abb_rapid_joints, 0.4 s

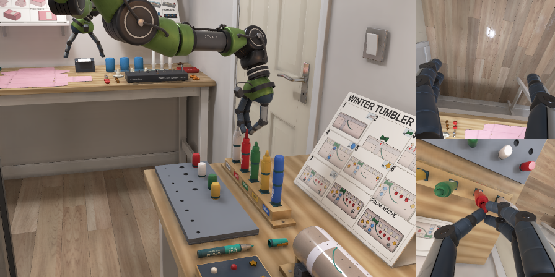R joints -12 25 61 -30 -83 -98, 601 -141 146, -12 15 -98, -36 91 18, 0, tips 0 -8 145, 12 9 147, -12 4 145. L joints 65 31 64 -38 -110 -74, 253 741 238, 0 0 -100, -100 0 0, 126, tips 0 75 145, 12 -74 147, -12 -74 147. Torso joints 841. Base. Camera 72 -1178 519, 34 88 -33, 93 -36 2
T_ROB_R: MoveAbsJ [-11.8,24.9,60.7,-29.5,-83.5,-98.3], vmax, fine, tool0;
T_ROB_R: g_MoveTo 0.0;
T_ROB_R: Set_thumb [0.0,-8.1,144.8];
T_ROB_R: Set_index [11.5,8.6,146.8];
T_ROB_R: Set_middle [-11.5,3.7,145.2];
T_ROB_L: MoveAbsJ [65.0,31.5,64.1,-38.3,-110.2,-74.0], vmax, fine, tool0;
T_ROB_L: g_MoveTo 126.1;
T_ROB_L: Set_thumb [0.0,75.2,145.4];
T_ROB_L: Set_index [11.5,-74.1,146.5];
T_ROB_L: Set_middle [-11.5,-74.1,146.5];
Set_torso [841.5];
Set_base [0.0,0.0,0.0];

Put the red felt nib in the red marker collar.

T_ROB_R: MoveAbsJ [-11.7,25.1,59.4,-29.6,-82.5,-97.8], vmax, fine, tool0;
T_ROB_R: Set_thumb [0.0,-4.1,143.2];
T_ROB_R: Set_index [11.5,2.8,144.8];
T_ROB_R: Set_middle [-11.5,4.1,144.7];
Set_base [0.2,0.1,0.0];
